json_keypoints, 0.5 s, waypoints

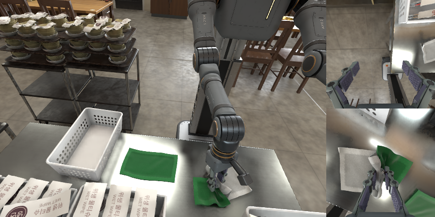R 649 -115 23, 16 9 -98, 48 -88 0, 18. L 641 217 168, 0 0 -100, 0 -100 0, 106. Camera 932 -289 570, -75 -4 -66, -10 99 6
{"right": {"points": [630.0, -125.3, 140.7, 639.5, -98.4, 22.6, 657.8, -131.6, 22.6]}, "left": {"points": [640.7, 217.0, 287.9, 640.5, 154.1, 167.8, 640.6, 280.1, 167.9]}}

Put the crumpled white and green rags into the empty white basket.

{"right": {"points": [622.9, -131.9, 173.6, 641.6, -114.0, 56.0, 650.8, -131.7, 56.5]}, "left": {"points": [641.4, 216.8, 287.4, 641.3, 154.0, 167.4, 641.3, 280.0, 167.5]}}
